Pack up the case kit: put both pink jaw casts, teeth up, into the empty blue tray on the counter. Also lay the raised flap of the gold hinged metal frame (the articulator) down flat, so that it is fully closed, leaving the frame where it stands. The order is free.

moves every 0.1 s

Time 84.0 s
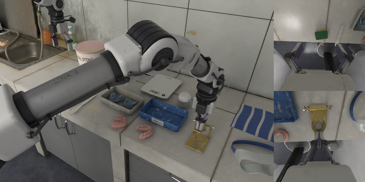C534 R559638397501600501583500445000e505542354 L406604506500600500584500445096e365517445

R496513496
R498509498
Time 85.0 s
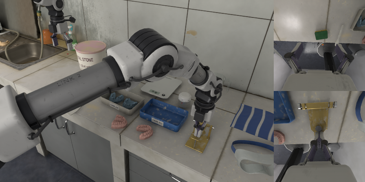C534 R558645396500600500583500445000e506546356 L406604506500600500584500445096e365517445

R498503500
hold
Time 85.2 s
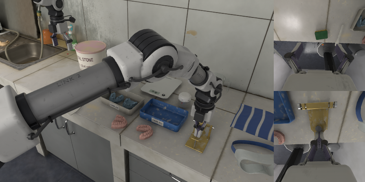C534 R558645396500600500583500445000e506547356 L406604506500600500584500445096e365517445

hold
R498503499
hold
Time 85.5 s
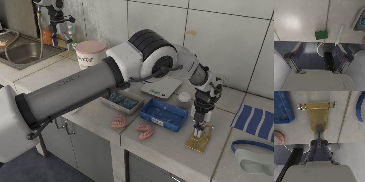C534 R558645396500600500583500445000e506547356 L406604506500600500584500445096e365518445

hold
R497491499500501500500
R493481501500503500540
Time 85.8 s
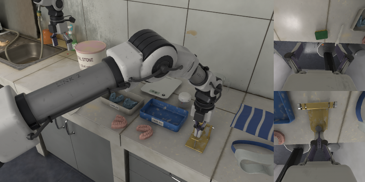C534 R558645396500600500583500445000e505546356 L406604506500600500584500445096e365518445

R478477506500508499540
R460481512501514499540
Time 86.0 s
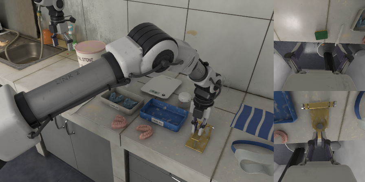C534 R556641397501600500581500441023e504541355 L406604506500600500584500445096e365518445

R450489515501518498540
R449495517501520498540
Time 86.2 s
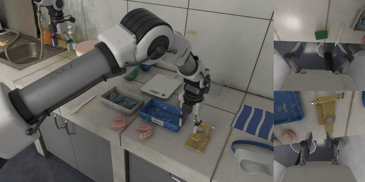C534 R547639400502600501574499433054e501534356 L406604506500600500584500445096e365517445

R449501517501520499538
R449506517501520499500
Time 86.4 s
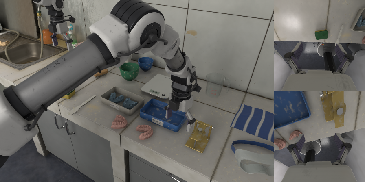C534 R537639403504600501564498424092e497530359 L406604506500600500584500445096e365518445

R448510517502520499500
R448514518502520499500
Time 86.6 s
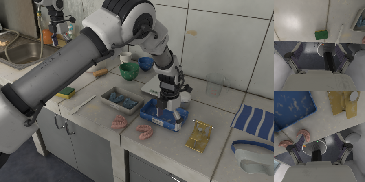C534 R528641407505600501554498416092e492527364 L406604506500600500584500445096e365518445

R449517519502520499500
R451519519502519499500
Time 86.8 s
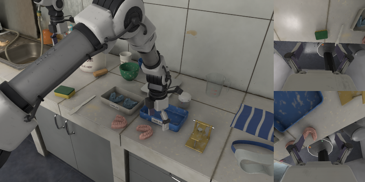C534 R518644410507600501542498409092e486527370 L406604506500600500584500445096e365518445

R458517516502516499500
R467513511502513499500
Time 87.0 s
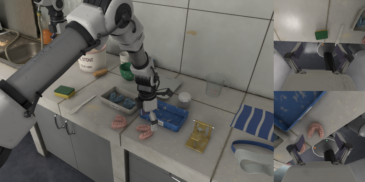C534 R510647414508600501532499405092e480528376 L406604506500600500584500445096e365518445

R481507506
R492503502
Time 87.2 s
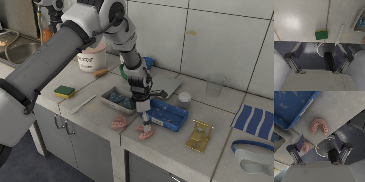C534 R506649415509600501526499404092e477528379 L406604506500600500584500445096e365517445

hold
hold
